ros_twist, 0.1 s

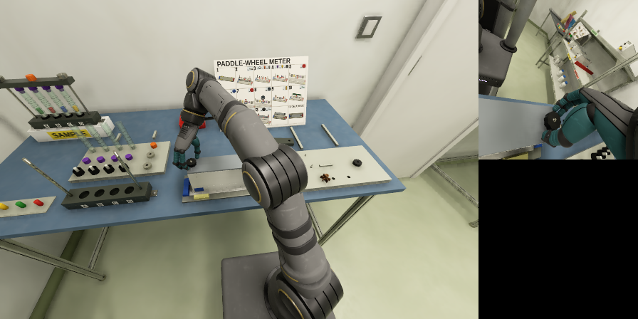R 390 250 138, 0 0 -100, -77 64 0, 37, tips 13 14 105, 20 63 105, 6 64 105. Base. Head -7 47. Camera 19 150 529, 68 -8 -73, -12 -99 0

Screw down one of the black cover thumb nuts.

twist: {linear: {x: 0.000, y: 0.000, z: 0.000}, angular: {x: 0.00, y: 0.00, z: -1.04}}
gripper: {position: 0.028}
thumb: {thumb_x: -0.001, thumb_y: 0.030, thumb_z: 0.000}
index: {index_x: 0.000, index_y: -0.020, index_z: 0.000}
middle: {middle_x: 0.000, middle_y: -0.025, middle_z: 0.000}
cmd_vel: {linear: {x: 0.000, y: 0.000}, angular: {z: 0.00}}
head: {pan: 0.00, tilt: 0.00}
